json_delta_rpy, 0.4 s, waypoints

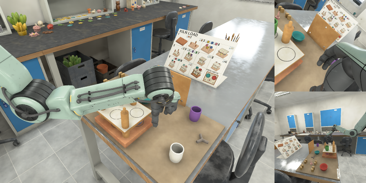R 583 -303 178, -2 2 -100, 93 36 -1, 61, tips 19 16 149, 31 96 150, 8 96 150, -13 48 79. Base. Camera 215 -606 645, 51 61 -60, 77 -64 0

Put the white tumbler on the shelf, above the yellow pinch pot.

{"arm": {"position": {"x": 4.6, "y": -100.5, "z": -79.0}, "rotation": {"roll": -1.3, "pitch": -1.2, "yaw": -10.9}, "thumb": {"thumb_x": 0.0, "thumb_y": -0.3, "thumb_z": 0.0}, "index": {"index_x": -0.8, "index_y": 0.0, "index_z": 0.0}, "ring": {"ring_x": 0.0, "ring_y": 0.0, "ring_z": 0.1}}, "base": {"forward": 0.1, "left": 0.0, "turn_left": 0.0}}
